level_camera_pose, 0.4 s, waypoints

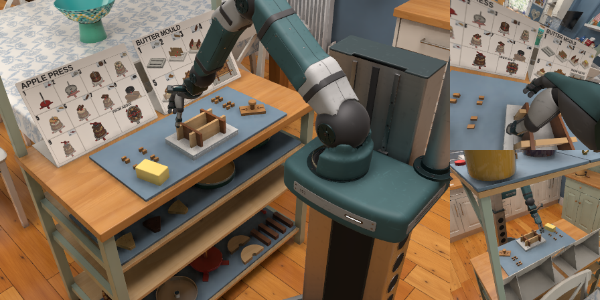R -201 826 1337, -30 95 -10, -30 0 95, 75, tips 15 1 124, 21 91 126, 4 92 125. Base. Camera 961, -3 59 81, 100 4 0
R450706584470595490470500595075t500500500i500500500m500500500 B500500500

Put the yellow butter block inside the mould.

R450706584470595491470500595075 B603499493
